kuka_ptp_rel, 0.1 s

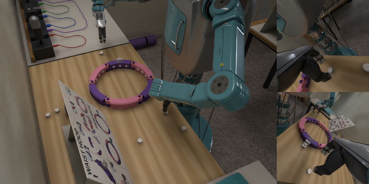R joints 19 44 -11 97 80 -86 -65, 411 -300 126, 0 -1 -100, 17 98 -1, 53, tips 15 13 125, 21 80 125, 4 81 126. L joints 60 65 -101 118 96 -51 -86, 223 224 56, 0 0 -100, 58 81 0, 44, tips 15 -17 125, 21 -76 126, 4 -76 125. Torso joints 354. Base. Camera 555 922 897, -20 -68 -70, -96 27 0

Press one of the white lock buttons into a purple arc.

R: GRIP(52.4)
L: PTP_REL {A1 -0.29, A2 -0.22, A3 -0.05, A4 -0.46, A5 -0.01, A6 0.21, A7 -0.31}
L: GRIP(44.2)
